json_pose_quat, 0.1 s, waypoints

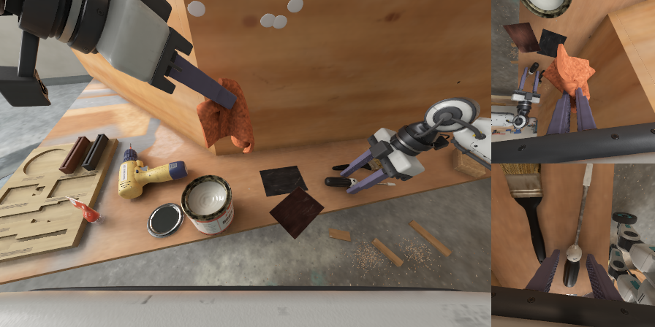R 420 -324 929, 1 28 -96, -100 6 0, 52. L 405 37 1218, 47 -53 -70, 74 67 0, 10. Base. Head 0 51. Camera 146 0 1365, 62 0 -78, 0 -100 0
{"right": {"position": [0.420, -0.324, 0.929], "rotation": [0.102, -0.680, 0.719, 0.098], "gripper": 0.052}, "left": {"position": [0.405, 0.037, 1.218], "rotation": [0.351, 0.375, 0.843, -0.158], "gripper": 0.010}, "base": [0.000, 0.000, 0.000], "head": [0.000, 0.898]}

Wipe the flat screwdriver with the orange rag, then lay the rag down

{"right": {"position": [0.420, -0.325, 0.927], "rotation": [0.102, -0.680, 0.719, 0.097]}, "left": {"position": [0.406, 0.037, 1.218], "rotation": [0.352, 0.371, 0.845, -0.157], "gripper": 0.006}, "head": [0.000, 0.887]}
